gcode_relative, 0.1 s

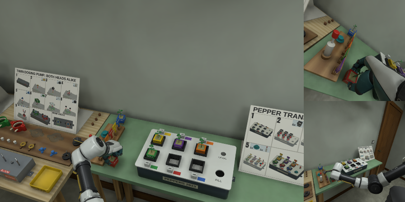R 624 -238 43, 0 0 -100, 71 -70 0, 34, tips 15 21 124, 23 70 126, 6 70 126, -10 41 58, -21 40 53. Base. Camera -189 -220 997, 75 -21 -63, -31 -95 -6

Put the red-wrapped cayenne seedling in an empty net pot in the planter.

G91 G1 X-0.1 Y-0.4 Z9.4 A0.0 B0.0 C0.0 S18.7
M100 (little) -0.4 1.0 -1.5
